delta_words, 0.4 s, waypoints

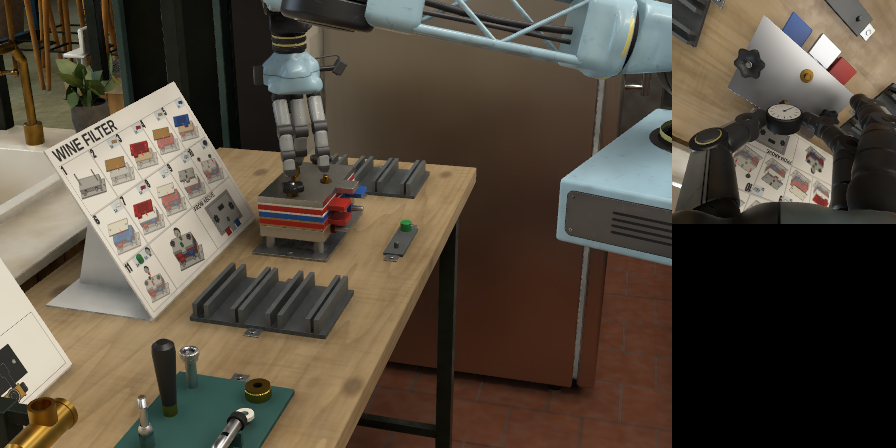R -89 516 1574, 0 100 1, 27 1 -96, 42, tips 0 -34 175, 30 94 176, 0 32 177, -30 96 176. Camera 684, -1 39 92, 100 2 0

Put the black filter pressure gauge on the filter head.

R right 1 down 1 tipaway 0 open 4t500497500i500500500m500503500r500500500
